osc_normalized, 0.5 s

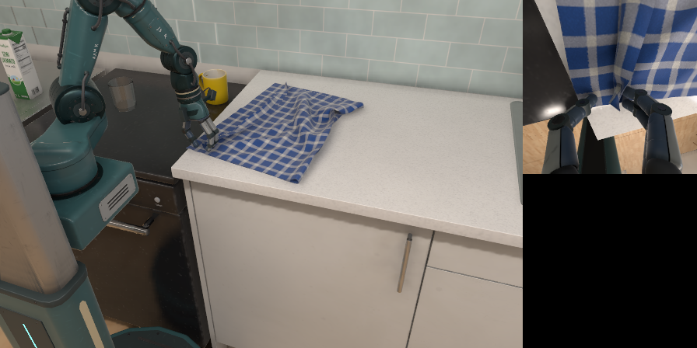R 375 -141 79, 0 -14 -99, -16 -98 14, 31, tips 0 -24 123, 10 22 123, -10 22 123. Camera -503 -665 699, 75 31 -58, 36 -93 -4

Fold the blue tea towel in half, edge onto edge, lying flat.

[-0.002, -0.036, 0.008, 0.164, -0.001, -0.001, 0.39, 0.000, 0.046, -0.014, 0.000, -0.017, -0.003, 0.000, -0.018, -0.003]
